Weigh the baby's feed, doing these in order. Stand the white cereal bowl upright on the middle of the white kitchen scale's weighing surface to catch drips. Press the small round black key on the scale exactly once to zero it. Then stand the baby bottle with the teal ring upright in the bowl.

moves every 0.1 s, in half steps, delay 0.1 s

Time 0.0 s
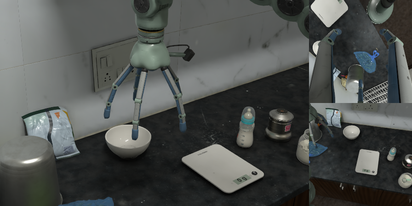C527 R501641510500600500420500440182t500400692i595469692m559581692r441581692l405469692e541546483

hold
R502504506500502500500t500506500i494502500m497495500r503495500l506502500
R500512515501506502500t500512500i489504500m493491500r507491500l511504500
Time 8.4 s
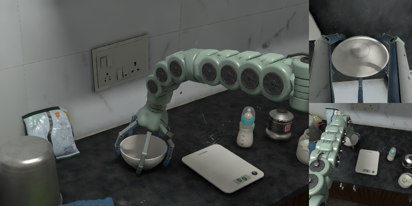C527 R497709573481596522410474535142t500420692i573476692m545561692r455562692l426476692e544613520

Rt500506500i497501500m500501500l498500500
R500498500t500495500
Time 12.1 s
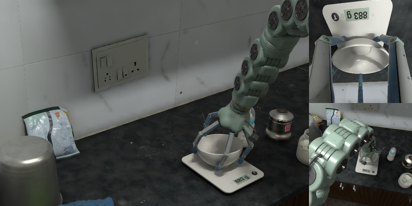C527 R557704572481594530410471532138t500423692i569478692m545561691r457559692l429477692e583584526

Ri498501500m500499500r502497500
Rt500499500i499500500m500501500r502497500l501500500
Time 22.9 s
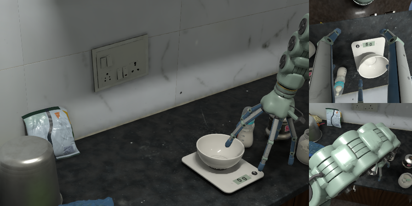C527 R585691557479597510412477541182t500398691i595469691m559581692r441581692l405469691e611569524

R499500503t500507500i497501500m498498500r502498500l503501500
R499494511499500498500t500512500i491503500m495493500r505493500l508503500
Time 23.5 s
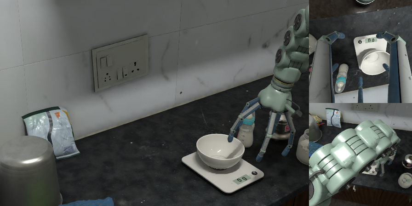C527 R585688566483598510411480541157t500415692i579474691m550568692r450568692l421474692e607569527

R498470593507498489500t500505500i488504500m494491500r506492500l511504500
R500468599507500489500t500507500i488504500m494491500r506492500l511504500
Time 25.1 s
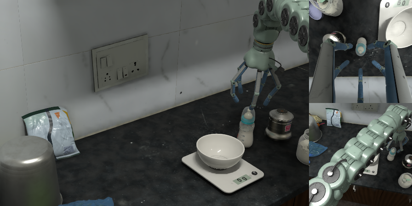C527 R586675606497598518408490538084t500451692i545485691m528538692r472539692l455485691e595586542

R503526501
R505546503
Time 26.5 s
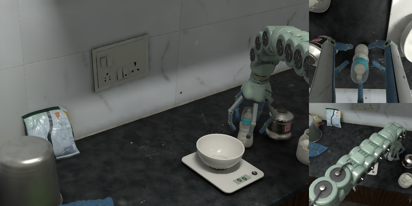C527 R587702607497598518408490538084t500452692i545485691m528539692r472539691l454485691e595606544

hold
hold
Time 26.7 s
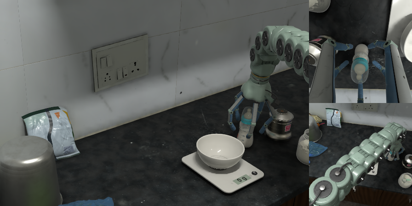C527 R587702607497598518408490538084t500452692i545485691m528539692r472539691l454485691e595606544

hold
hold
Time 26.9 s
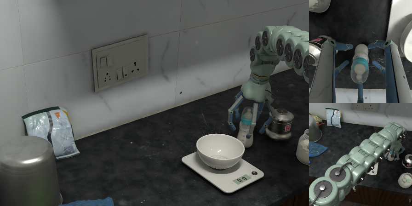C527 R587702607497598518408490538084t500452692i545485691m528539692r472539691l454485691e595606544

hold
Rt500502500i499500500m499498500r501499500l501500500
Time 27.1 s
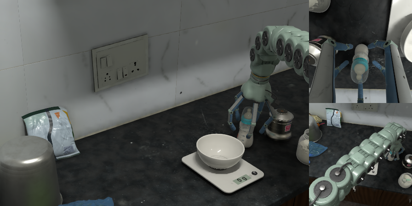C527 R587702607497598518408490538084t500452692i545485691m528539692r472539691l454485691e595606544

Rt500508500i493502500m496494500r504494500l507502500
Rt500512500i489504500m493490500r507490500l511504500
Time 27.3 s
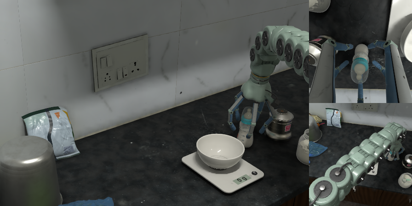C527 R587702607497598518408490538082t500453692i545486691m527538692r472538692l455485691e595606544

Rt500512500i489504500m493490500r507490500l511504500
Rt500512500i489504500m493490500r507490500l511504500
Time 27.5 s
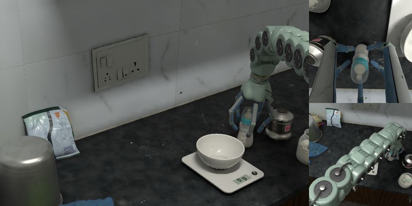C527 R587702607497598518408490538061t500464692i535489691m522530692r478530692l464488691e595606544

Rt500511500i489504500m493491500r507491500l511504500
Rt500505500i495502500m497496500r503496500l504501500
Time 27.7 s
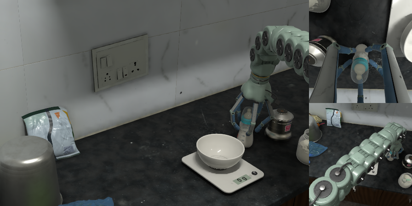C527 R586702607497598518408490538048t500471692i528491691m518525692r482525692l471491691e595606544

Rt500501500i496501500m500501500r500500499
Rt500506498i493502498m494492497r505493497l507502498
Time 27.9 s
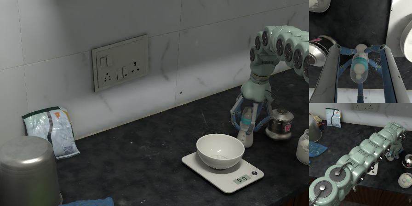C527 R586702607497598518408490538047t500472692i528491692m518525692r482525692l471491692e595606544

Rt500512496i486505495m489486494r510486495l515505495
Rt500516495i480506493m486481492r514481493l521507493
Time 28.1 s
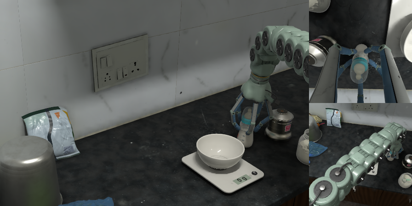C527 R587702607497598518408490538045t500473691i527491691m517524692r483524691l472491691e595606544

R500488500l519507494
R500474500
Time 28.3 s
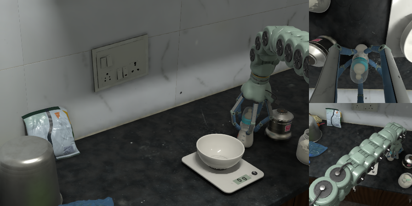C527 R587701607497598518408490538044t500473691i526491691m517523691r483523691l473491691e595605544

R497456499
R494440495r512483494
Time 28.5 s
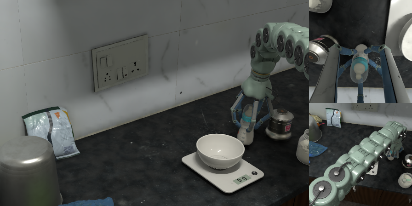C527 R586697607497598519408490538044t500473691i526491691m517523691r483523691l473491691e595601544

R489422487
R483412472
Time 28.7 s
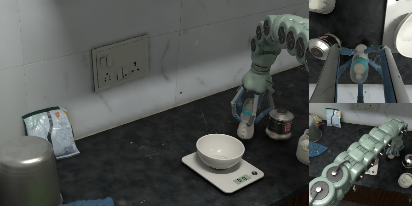C527 R585690606497598519408490538044t500473691i526491691m517523691r483523691l473491691e595593543

R469418453
R455434437
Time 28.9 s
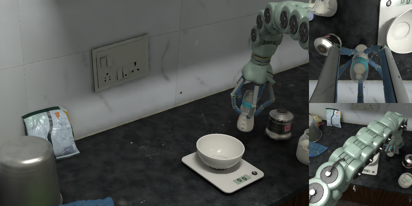C527 R584683603496598519408489538044t500473691i526491691m517523691r483523691l473491691e594587541

R442458422
R438474417
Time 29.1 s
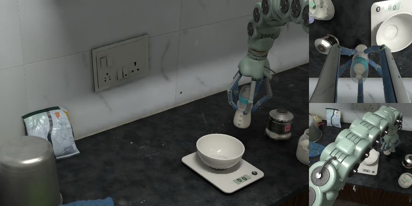C527 R576676593496598520408489538044t500473691i526491691m517523691r483523691l473491691e589572534

R439490412
R440496416
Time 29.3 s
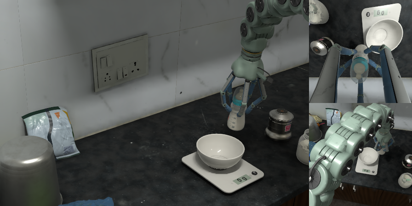C527 R570675584497598520408489538044t500473691i526491691m517523691r483523691l473491691e585566528

R444504423
R451510432
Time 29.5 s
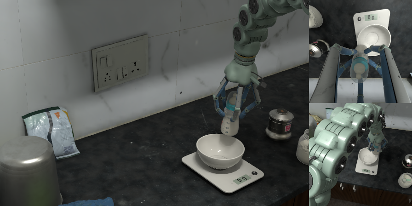C527 R564675576497598520408489538044t500473691i526491691m517523691r483523691l473491691e580563523

R465528450
R479538473
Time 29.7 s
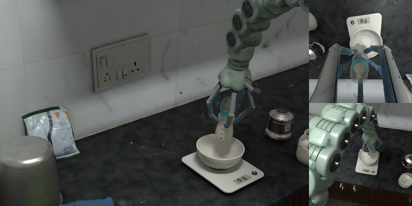C527 R559677570497598519408490538044t500473691i526491691m517523691r483523691l473491691e576564520

R490538488
R495528497
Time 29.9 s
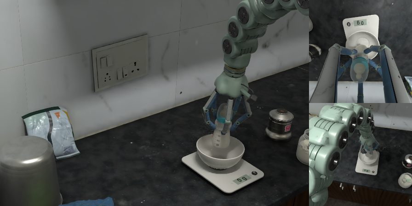C527 R558682569497598518408490538044t500473691i526491691m517523691r483523691l473491691e575566521

R497516499
hold
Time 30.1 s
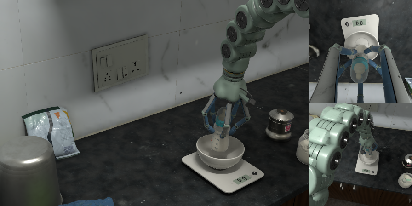C527 R558684569497598518408490538044t500473691i526491691m517523691r483523691l473491691e574568522

hold
hold
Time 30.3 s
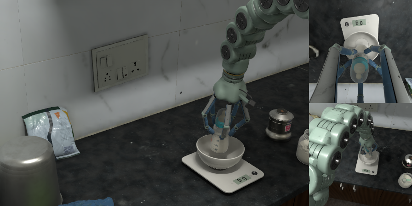C527 R558684569497598518408490538044t500473691i526491691m517523691r483523691l473491691e575568522

R501510497
R501522497
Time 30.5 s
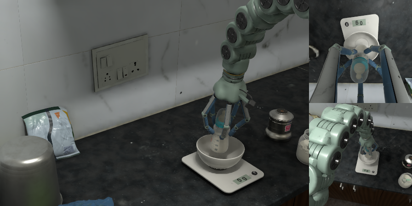C527 R558685569497598518408490538044t500473691i526491691m517523691r483523691l473491691e574569522

R499532498
R497536499
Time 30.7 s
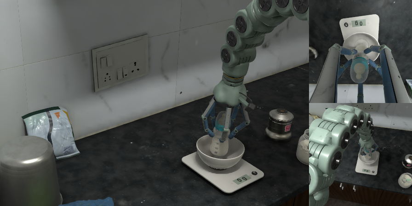C527 R558688568497598518408490538044t500473691i526491691m517523691r483523691l473491691e574571523

R498534501
R501526502
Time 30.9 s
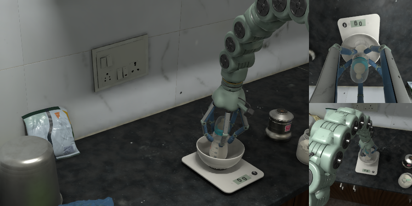C527 R558692568497598518408490538044t500473691i526491691m517523691r483523691l473491691e573574523

R502520499t500515495i480507493m488483494r512484494
R501516497
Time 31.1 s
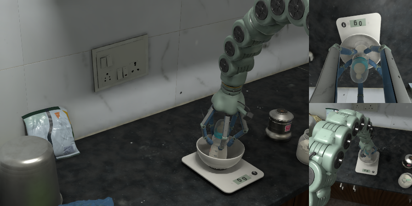C527 R558695568497598518408490538044t500473691i526491691m517523691r483523691l473491691e573576524

hold
R500502500
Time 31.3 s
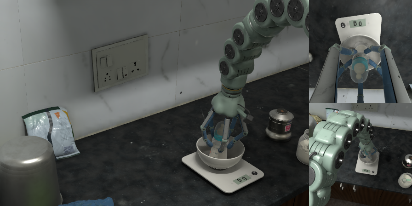C527 R558696568497598518408490538044t500473691i526491691m517523691r483523691l473491691e573577524

hold
hold
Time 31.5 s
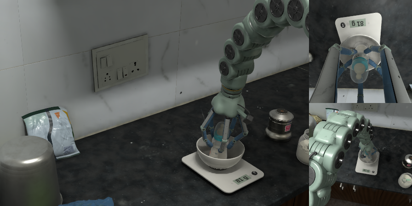C527 R558696568497598518408490538044t500473691i526491691m517523691r483523691l473491691e573577524

Rt500508498i490503497m494491497r506492497l509503497
Rt500499500i500500501m500500501r500500501l500500501
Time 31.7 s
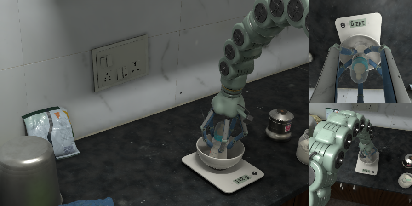C527 R558696568497598518408490538044t500473691i526491691m517523691r483523691l473491691e573577524

Ri501500500m501501500r499501500l499500500
Rt500498500i501500500r499501500l499500500
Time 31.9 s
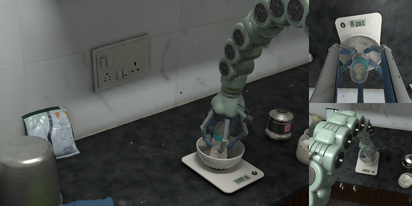C527 R558695568497598518408490538047t500471692i528491692m518525692r482525692l471491692e573577524

R500502500t500498500i502499499m501501499r499501499l499500499
Rt500498500i503499500m501502500r499502500l498499500
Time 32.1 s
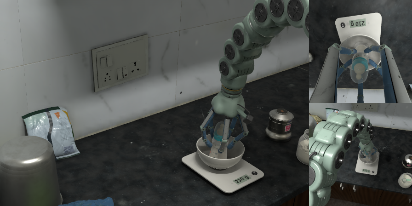C527 R558696568497598518408490538049t500470692i528491691m518525691r482525691l471491691e573577524

Rt500492500i508497500m505506500r496506500l492497500
Rt500487500i512496500m507510500r492510500l487496500
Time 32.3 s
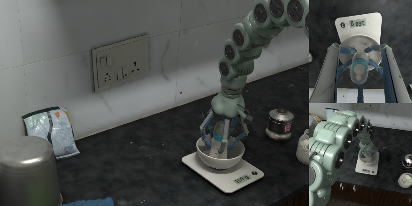C527 R558696568497598518408490538055t500467692i532490691m520527691r480528692l468490691e573577524

Rt500488500i511497500r493509500l490497500
Rt500494500r496505500
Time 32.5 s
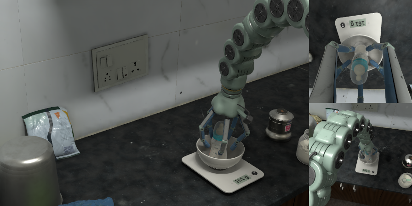C527 R558696568497598518408490538073t500458692i540487691m525534691r475535692l459487691e573577524

Rr499501500
hold
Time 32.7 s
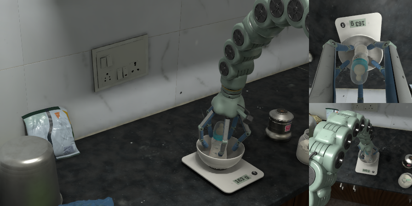C527 R558696568497598518408490538076t500456692i542486691m526536691r474536692l458487691e573577524

R500494500
R500484500
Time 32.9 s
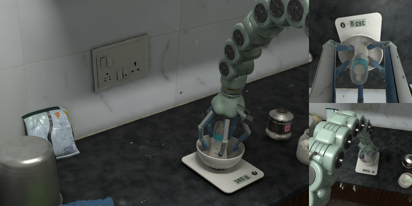C527 R558695568497598518408490538076t500456692i542486691m526536691r474536692l458487691e573577524

R500468500
R500450500
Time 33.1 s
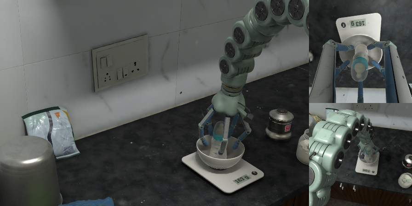C527 R558692568497598518408490538076t500456692i542486691m526536691r474536692l458487691e574574523

R498430501
R500412500
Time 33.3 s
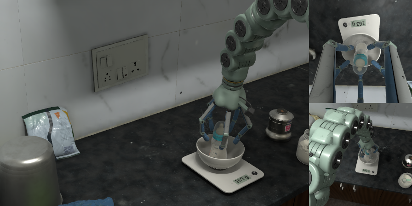C527 R558688568497598519408490538076t500456692i542486691m526536691r474536692l458487691e574572523

R501404497
R502400493
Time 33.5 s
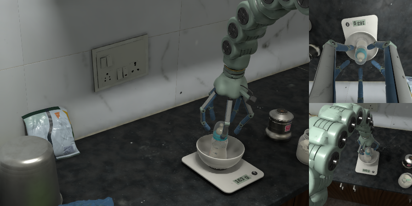C527 R558675568496598519408489538076t500456692i542486691m526536691r474536692l458487691e576561519

R507408483
R516428470
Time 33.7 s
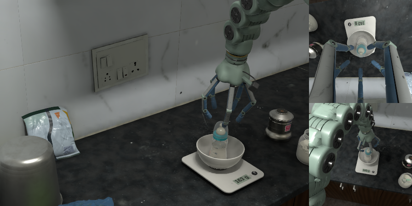C527 R559665566496598519408489538076t500456692i542486691m526536691r474536692l458487691e577554515

R517446467
R515462468
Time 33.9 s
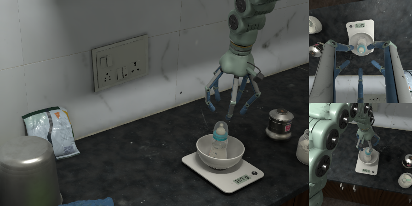C527 R560659562496598519408489538076t500456692i542486691m526536691r474536692l458487691e579548511

R512472473
R510482480
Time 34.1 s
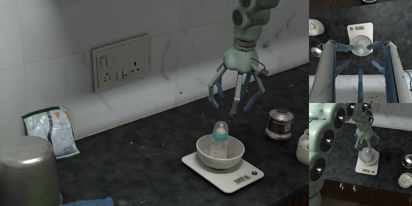C527 R562656559496598519408489538076t500456692i542486691m526536691r474536692l458487691e580545508

R505488488
R503494495
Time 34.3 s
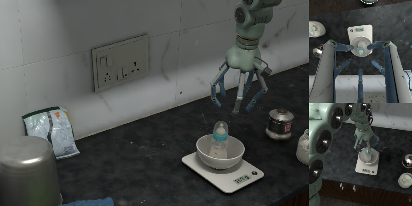C527 R562655558496598519408489538076t500456692i542486691m526536691r474536692l458487691e581544506

hold
hold
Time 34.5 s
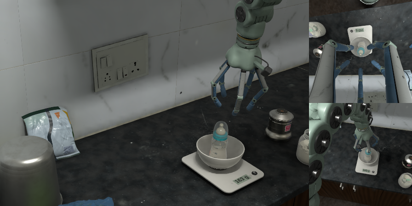C527 R562655558497598519408490538076t500456692i542486691m526536691r474536692l458487691e581543506

hold
hold
